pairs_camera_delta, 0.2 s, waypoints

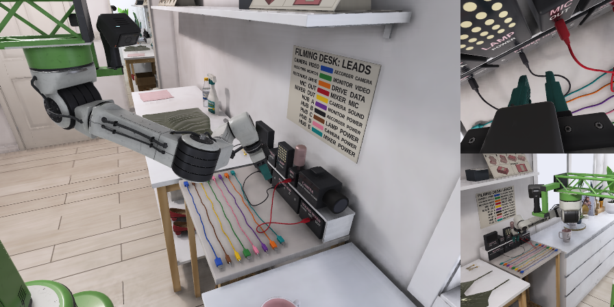R 139 75 1041, 43 77 47, 8 48 -87, 26. Base. Camera 1492, -1 -88 -48

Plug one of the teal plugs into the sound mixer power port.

position x=-6 y=+3 z=-14 rotation rx=-0.3 ry=+6.5 rz=+3.6 grip=+1 | base forward=+0 left=+0 turn_left=+0.0
